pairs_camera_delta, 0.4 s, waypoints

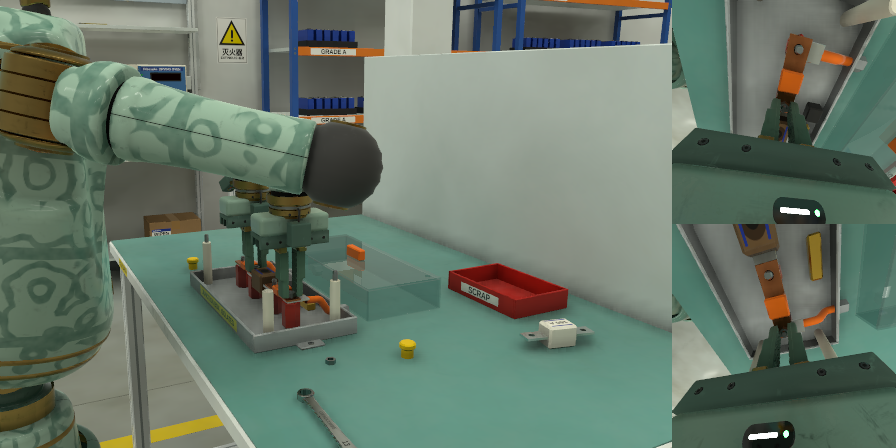R -71 100 1013, -1 97 23, 89 -10 44, 12. L -141 70 1146, 0 98 22, 89 -10 44, 12. Base. Camera 392, 0 -97 -22

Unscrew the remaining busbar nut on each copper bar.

R: position x=+1 y=+1 z=-2 grip=+15 | L: position x=+0 y=+0 z=+2 rotation rx=+0.5 ry=-0.6 rz=+0.0 grip=+15 | base forward=+0 left=+0 turn_left=+0.0
